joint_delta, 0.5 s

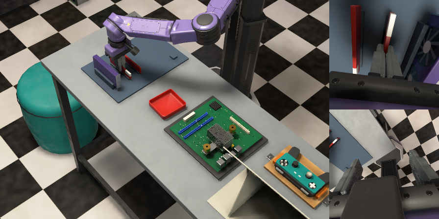R joints 146 -5 31 67 16 -97 60, 544 -41 333, 0 0 -100, 0 -100 0, 94. L joints 77 52 92 87 -68 -98 1, 554 287 37, 0 0 -100, 90 43 0, 6. Torso joints 778. Base. Camera 733 1596 1325, -17 -62 -76, -96 27 0

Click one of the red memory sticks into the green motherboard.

R499500500498501499500500 L532511514519543445529494 B500500500
